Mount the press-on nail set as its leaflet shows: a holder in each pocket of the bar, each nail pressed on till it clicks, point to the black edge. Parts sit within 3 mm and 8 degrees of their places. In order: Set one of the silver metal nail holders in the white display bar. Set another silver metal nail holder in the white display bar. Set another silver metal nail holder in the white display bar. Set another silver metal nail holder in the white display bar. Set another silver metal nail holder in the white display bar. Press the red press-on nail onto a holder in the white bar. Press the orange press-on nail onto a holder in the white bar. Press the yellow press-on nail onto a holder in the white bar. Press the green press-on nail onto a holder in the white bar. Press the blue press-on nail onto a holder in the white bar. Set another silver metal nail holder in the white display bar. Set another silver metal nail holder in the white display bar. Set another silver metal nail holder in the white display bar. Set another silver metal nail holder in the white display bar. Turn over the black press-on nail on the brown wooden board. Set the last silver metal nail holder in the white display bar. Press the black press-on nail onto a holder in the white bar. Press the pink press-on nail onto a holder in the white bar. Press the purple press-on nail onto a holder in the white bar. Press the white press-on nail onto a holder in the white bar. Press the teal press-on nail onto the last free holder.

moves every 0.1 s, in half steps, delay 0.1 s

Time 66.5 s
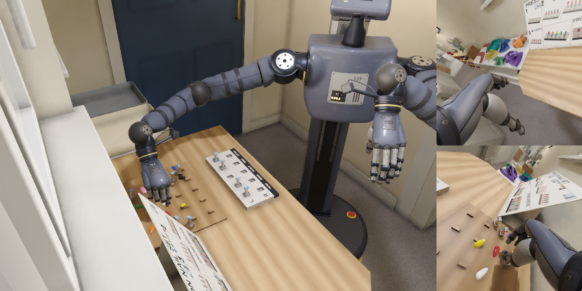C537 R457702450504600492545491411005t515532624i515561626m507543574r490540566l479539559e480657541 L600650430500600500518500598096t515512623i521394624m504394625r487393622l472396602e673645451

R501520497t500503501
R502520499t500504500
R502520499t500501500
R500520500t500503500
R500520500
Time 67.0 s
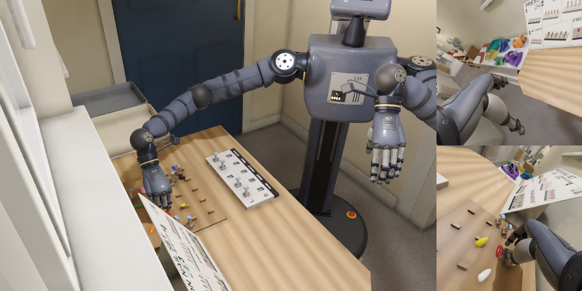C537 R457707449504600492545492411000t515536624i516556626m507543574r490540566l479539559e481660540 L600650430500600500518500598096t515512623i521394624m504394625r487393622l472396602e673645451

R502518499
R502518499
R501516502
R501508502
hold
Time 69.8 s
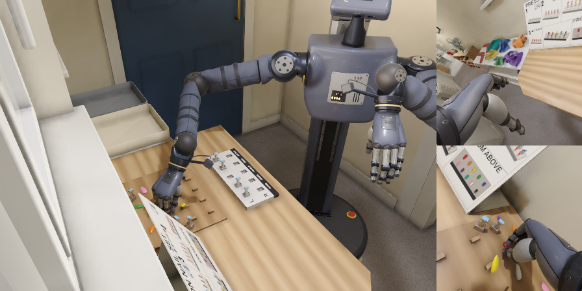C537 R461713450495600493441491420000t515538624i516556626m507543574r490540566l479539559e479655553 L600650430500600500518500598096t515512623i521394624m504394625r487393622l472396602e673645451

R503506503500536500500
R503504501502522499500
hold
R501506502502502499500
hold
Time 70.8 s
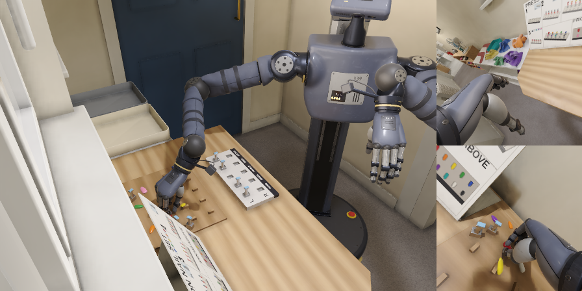C537 R461712450494600493428491431001t515535624i516558624m507543574r490540566l479539559e479657551 L600651430500600500518500598096t515512623i521394624m504394625r487393622l472396602e673645451

R499448498i500502501
R499434498
R500438500
R501450502
R500472500502500499500
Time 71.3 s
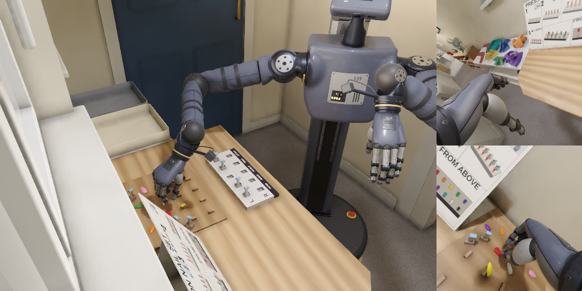C537 R461697450494600493428491431004t515533624i516561625m507543574r490540566l479539559e479653551 L600650430500600500518500598096t515512623i521394624m504394625r487393622l472396602e673645451

R500490500
hold
hold
R493492499t500495500i499504500
R486482498500504500500t500494500i499506500
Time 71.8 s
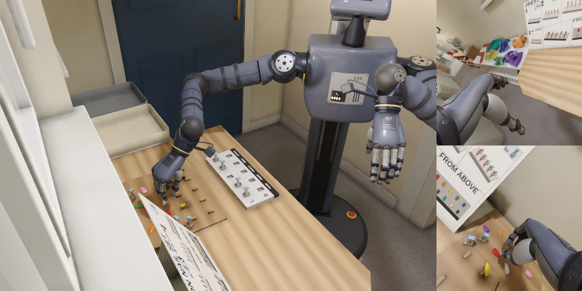C537 R461695450494600494428492431005t515532624i516561625m507543574r490540566l479539559e479653551 L600650430500600500518500598096t515512623i521394624m504394625r487393622l472396602e673645451

R483484496499526498500
R481492495498550496500
R482496495499566494500
R485498496499574494500
R485500496500576496500
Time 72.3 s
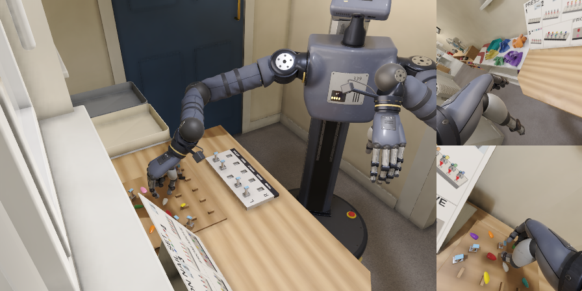C537 R456692449496600495404495472012t515528624i515566625m507543574r490540566l479539559e482660538 L600650430500600500518500598096t515512623i521394624m504394625r487393622l472396602e673645451

R485500496500576496500e529518417
R486500498502576495500e531508416
R486502498503578497500e537502414
R488504497503578497500
R488504497503574497500e541480419
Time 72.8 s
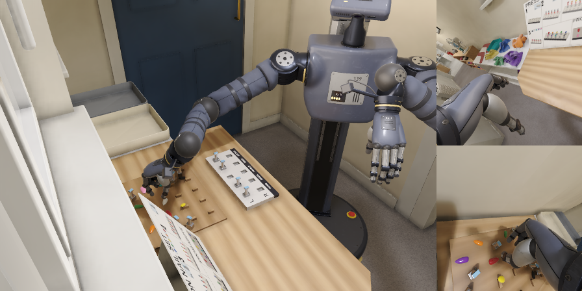C537 R452693448499600498410500543012t515527624i515566625m507543574r490540566l479539559e490662516 L600650430500600500518500598096t515512623i521394624m504394625r487393622l472396602e673645451

R484510498504560498500e536474432
R482516499502544499500
R487524499502524499500
R495528498
R497518499
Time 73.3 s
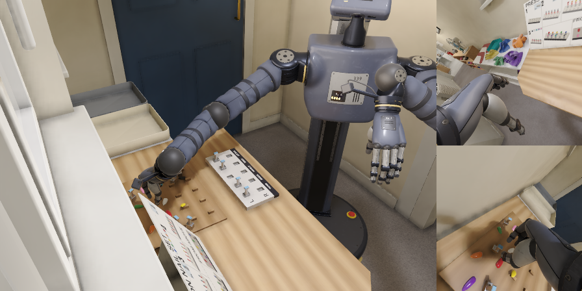C537 R448698447501600500430500571012t515527624i515566625m507543574r490540566l479539559e497658504 L600651430500600500518500598096t515512623i521394624m504394625r487393622l472396602e673645451

hold
R500500500
hold
R500502500t500503500i500497500
R496512502500502500500t500505499i500496499
R493524503500504500500t500502500i500498500
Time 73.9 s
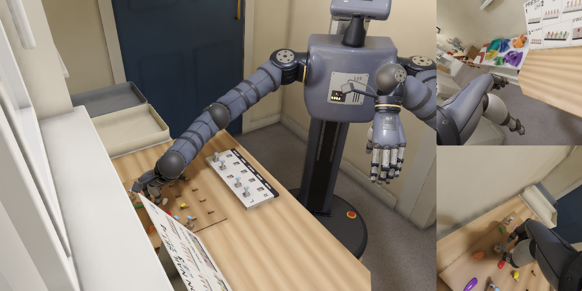C537 R448700448500600500430500571009t515530624i515564625m507543574r490540566l479539559e498659503 L600650430500600500518500598096t515512623i521394624m504394625r487393622l472396602e673645451

R495530502t500503499i500497499
R498528501t500498500i500501500
R500518500t500503499i500497499
Rt500507499i501493499m500500497r500500497l500500498
Rt501510498i502490498
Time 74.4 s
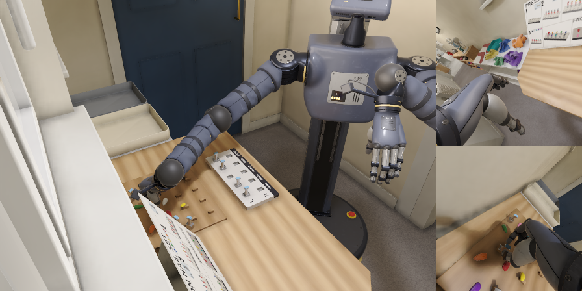C537 R447706448500600500431500572003t515534623i516560624m507543573r490540565l479539559e499661503 L600650430500600500518500598096t515512623i521394624m504394625r487393622l472396602e673645451

Ri501493498m500500497r500500497l501500497
Rt500493502i499506502m500500502r500500502l500500502
Rt500496501i499504501
Rt500502500i500498500r500500501l500500501
Rt500510497i501490497m500500497r500500497l501500497
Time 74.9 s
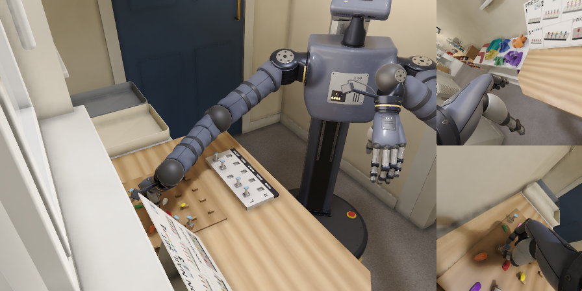C537 R447706448500600500431500572004t516533624i516560625m507543573r490540565l478539559e499661503 L600650430500600500518500598096t515512623i521394624m504394625r487393622l472396602e673645451

Rt499502500i500498500m500500501r500500501l501500500
Rt500499501i500502501
Rt500503499i500497499m499500501r500501501l500500501
Rt501509497i501491497m500500497r500500497l500500498
Rt501511497i502490497r500500497
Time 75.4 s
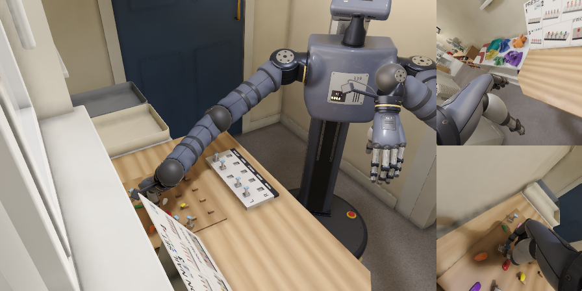C537 R447706448500600500431500572000t515536623i516558625m506543573r490540565l479539558e499661503 L600650430500600500518500598096t515512623i521394624m504394625r487393622l472396602e673645451

Rm500500497r500500497l501500497
Rm500500497r500500497
Rt501509497m500500497l501501498
Rm500500497r500500497l500500498
hold
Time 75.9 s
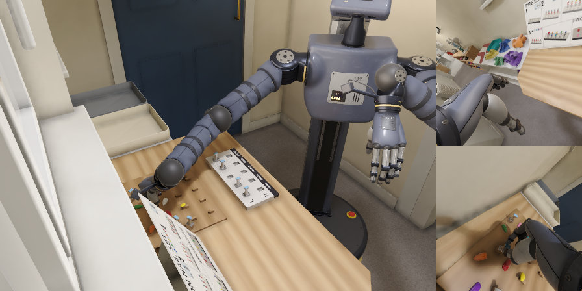C537 R447706448500600500431500572000t515537624i517558625m507543568r490540560l479540554e499661503 L600650430500600500518500598096t515512623i521394624m504394625r487393622l472396602e673645451

R500496500t501508497i501490496m500500497r500501497l500500498
R503482501
R507468506
R514466511500494500500t501510497i501492497m500501498r500501499l500501499
R522468515501486502500e463488545
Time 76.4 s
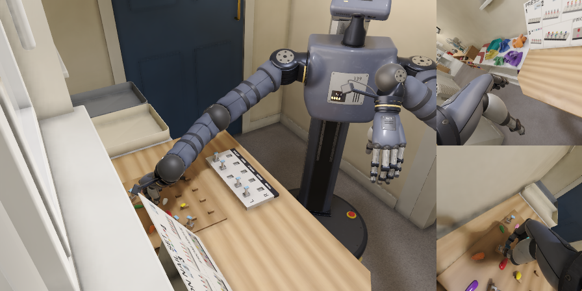C537 R449700449500600500429500571000t515536624i516557624m507544564r490541557l479540552e497660506 L600651430500600500518500598096t515512623i521394624m504394625r487393622l472396602e673645451

R532476523502476499500e445468564
R540484532507462495500t501509497m500501499r499501499l500501499e447472578
R546488535508448494500
R541492528508442494500
R536496523508442492500 L502500499
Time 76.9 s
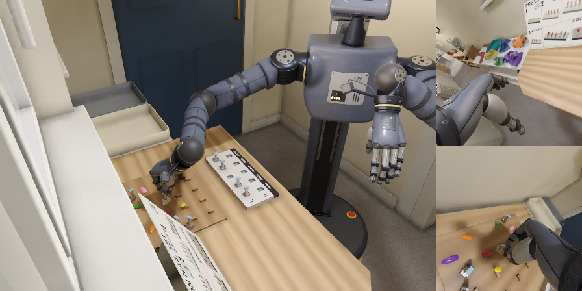C537 R459696456501600505408499538000t515537624i516557625m507545563r490542556l478542551e485656524 L600650430500600500518500598096t515512623i521394624m504394625r487393622l472396602e673645451

R533496520508442492500
R533496520505442491500
R533496520505442491500
R534496522507444490500
R534498522506444489500
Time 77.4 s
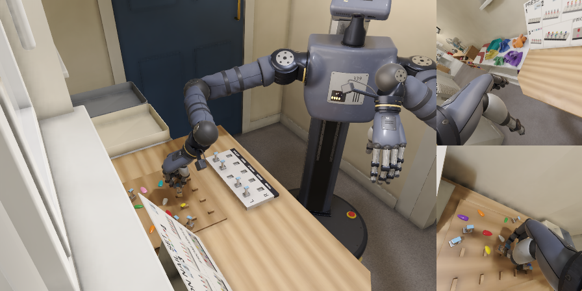C537 R469695462503599513401505484000t515537624i516557625m507545563r490542556l478542551e479652540 L600650430500600500518500598096t515512623i521394624m504394625r487393622l472396602e673645451

R534498522503444488500
R535500524503444488500
R533500525505444487500
R532500523505444487500
R531500521504444485500
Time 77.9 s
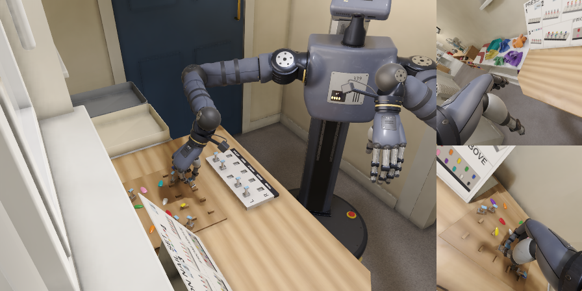C537 R478695469506598520425517436000t515537624i516557625m507545563r490542556l478542551e477644555 L600650430500600500518500598096t515512623i521394624m504394625r487393622l472396602e673645451

R532500523504444483500
R535500524502444484500
R535502524504444483500
R534502522503444481500
R533502520503446481500
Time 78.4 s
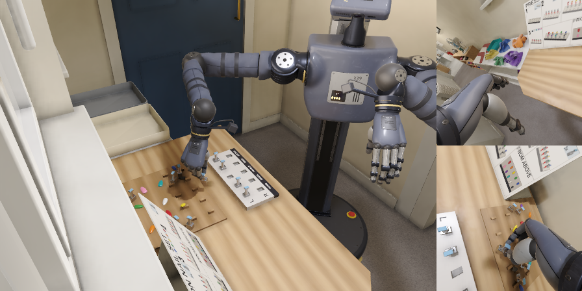C537 R488695476508596527472528408000t515537624i516557625m507545563r490542556l478542551e478637564 L600650430500600500518500598096t515512623i521394624m504394625r487393622l472396602e673645451

R535502520503446481500
R536500521502446479500
R536502523503446477500
R543506527503446477500
R549510533502452479500
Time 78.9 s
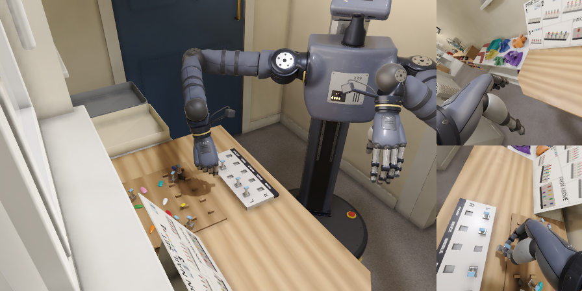C537 R498696482511594534526530408000t515537624i516557625m507545563r490542556l478542551e478636566 L600650430500600500518500598096t515512623i521394624m504394625r487393622l472396602e673645451

R554512539501466487500
R548516536500480491500
R529522522
R513522510
R503512503500500500500
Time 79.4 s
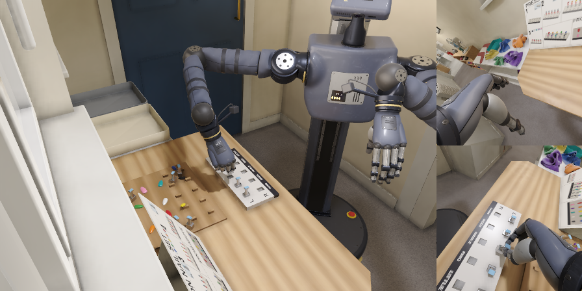C537 R508701489512593536544527415000t515537624i516557625m507545563r490542556l478542551e478634568 L600650430500600500518500598096t515512623i521394624m504394625r487393622l472396602e673645451

hold
hold
R502504499498500501500
R502510499496498500500
R500510500496498500500
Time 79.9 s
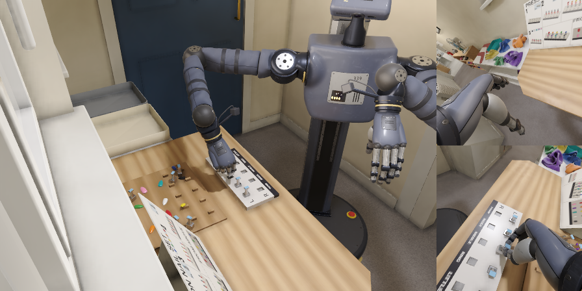C537 R509702489511593534545526415000t515537624i516557625m507545563r490542556l478542551e478634568 L600650430500600500518500598096t515512623i521394624m504394625r487393622l472396602e673645451

R497506499498500501500
R495504498
R494502496498500501500
R499502498494500501500
R505500502486500502500
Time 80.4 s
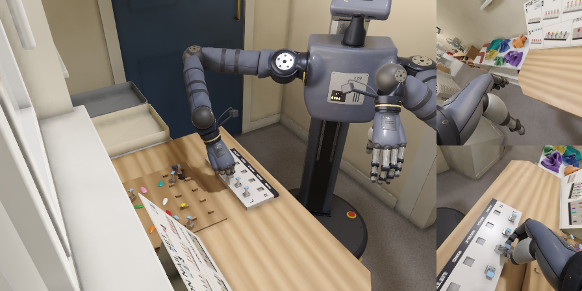C537 R508704488511594532545524414000t515537624i516557625m507545563r490542556l478542551e478633568 L600650430500600500518500598096t515512623i521394624m504394625r487393622l472396602e673645451

R507498512472500506500
R509498520460500509500e520446561
R507500525458500508500
R504504524461500506500
R503508516476502504500
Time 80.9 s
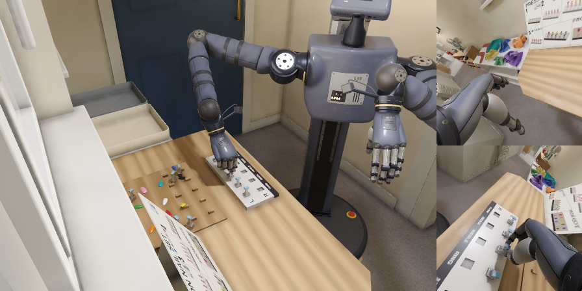C537 R509704492504600500544498410000t515537624i516557625m507545563r490542556l478542551e484621582 L600650430500600500518500598096t515512623i521394624m504394625r487393622l472396602e673645451

R503508507487500501500
R501506502
R500502500
hold
hold
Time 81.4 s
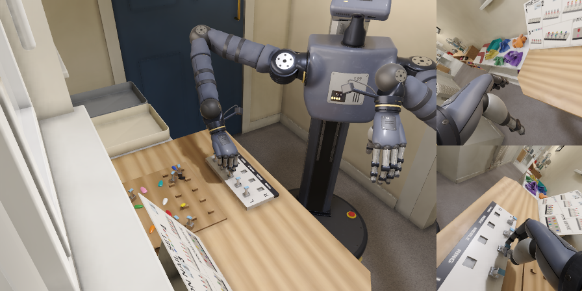C537 R509706493503600494544493411000t515537624i516557625m507545563r490542556l478542551e485620584 L600650430500600500518500598096t515512623i521394624m504394625r487393622l472396602e673645451

R502502499t501505499i501496499
Rt500501500i500499500
R500500500t500498500i500501500
Rt500497500i499503500
R498498501t500496500i499504500
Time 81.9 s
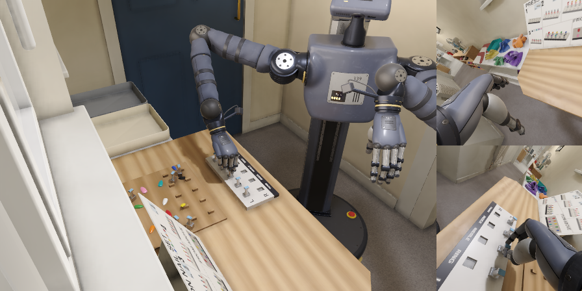C537 R509706493503600494544493411003t515535624i516559625m507545563r490542556l478542551e485620584 L600650430500600500518500598096t515512623i521394624m504394625r487393622l472396602e673645451

R498494501t500495500i499506500m500500502r500499502l500499501
R499480498t500495500m500498506r501497503l501497503
R498468496500502500500t500496500i500503500m500499504r500499506l501498505
R490462491502510499500i500502500m500499506r500500504l500499503
R480464485502520499500m500500505r500499503l500500502
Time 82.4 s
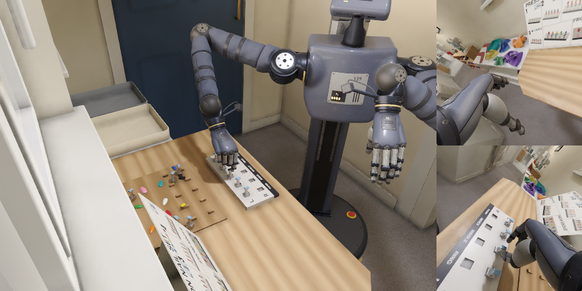C537 R508700492503600494541494409011t515528624i515566625m507544568r490540562l478539555e486618586 L600650430500600500518500598096t515512623i521394624m504394625r487393622l472396602e673645451

R472474477502534499500m499500505r500500502l500500502
R471482473504546498500r500500502e503462481
R473486473504550498500m500500502r500500502l501500502e499474478
R476490471502550499500r500500502l501500502e491514495
R476492471501552497500m500500501e487540495
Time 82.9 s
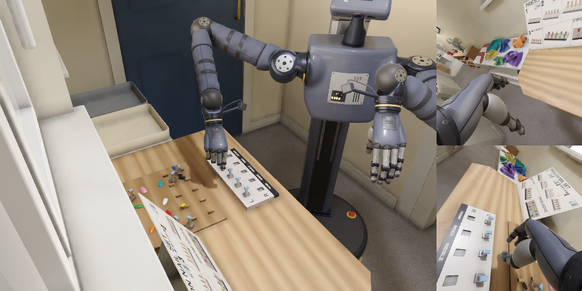C537 R501695485502600496502496400012t515528624i515566625m506543574r490540565l479539558e485614583 L600650430500600500518500598096t515512623i521394624m504394625r487393622l472396602e673645451

R470492472501556497500r500501501l500500501e485542487
R466492467502566499500l500500501e480550474
R463494461503574501500
R463496461504576500500
R463500461504574498500
